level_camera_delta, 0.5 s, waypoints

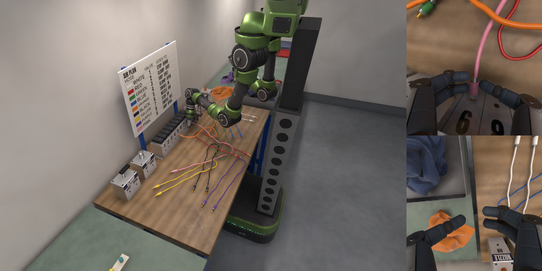R 256 797 1643, 9 99 -5, -41 0 -91, 26, tips 0 -22 130, 12 21 131, -12 21 131. L -90 935 1312, 12 96 24, -42 27 -86, 15, tips 0 16 128, 12 -16 131, -12 -16 131. Base. Camera 969, -2 62 78, 100 3 0

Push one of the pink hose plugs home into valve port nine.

R501500500500501499501t500500500i500501500m500501500 L500500500500500500494t500500501i500508500m500504499 B500500500
